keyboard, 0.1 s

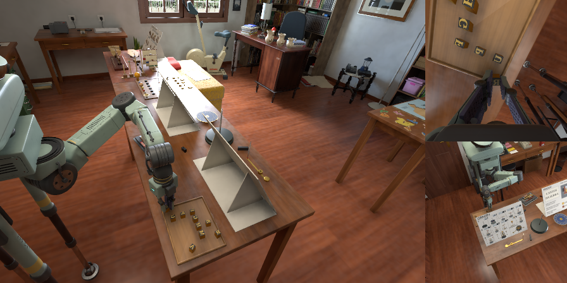R -130 696 513, 1 100 -1, -70 0 -71, 14. Base. Camera 746, 4 60 80, 100 -6 0

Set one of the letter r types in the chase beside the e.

> r12 x5
